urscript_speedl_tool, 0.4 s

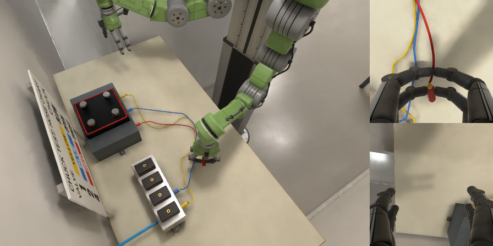R -311 709 860, 0 100 0, 65 0 -76, 126, tips 18 -74 147, 18 74 147, -18 74 147, -18 -74 147. L 87 844 332, 0 100 0, 100 0 -4, 0, tips 19 9 131, 18 -4 131, -18 -13 130, -18 12 130. Base. Camera 895, 1 86 51, 100 -1 0

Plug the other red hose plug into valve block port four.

speedl(in_tool([0.000, 0.000, 0.000, 0.00, 0.00, 0.00]), a=5) # right
rq_move(0) # right
set_thumb([0.000, 0.000, 0.000]) # right
set_index([0.000, 0.000, 0.000]) # right
set_middle([0.000, 0.000, 0.000]) # right
set_ring([0.000, 0.000, 0.000]) # right
speedl(in_tool([-0.001, -0.064, -0.001, 0.00, 0.01, 0.69]), a=5) # left
rq_move(255) # left
set_thumb([0.000, 0.000, 0.000]) # left
set_index([0.000, 0.000, 0.000]) # left
set_middle([0.000, 0.000, 0.000]) # left
set_ring([0.000, 0.000, 0.000]) # left
set_base([0.000, 0.000, 0.000])
